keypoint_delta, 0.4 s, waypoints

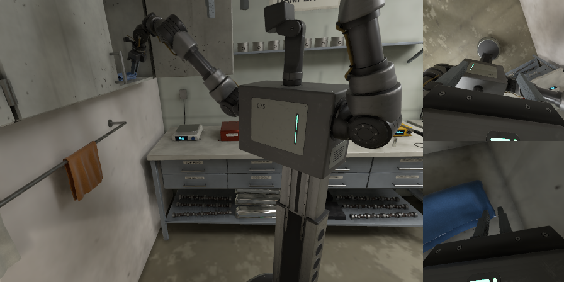R -428 55 1284, -44 81 38, 27 -28 92, 19. L 43 -106 645, 0 100 0, -65 0 76, 110. Camera 1611, -2 36 93, 100 6 0

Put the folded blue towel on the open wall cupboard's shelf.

R506480499496501494499498504 L500500500500500500500500500
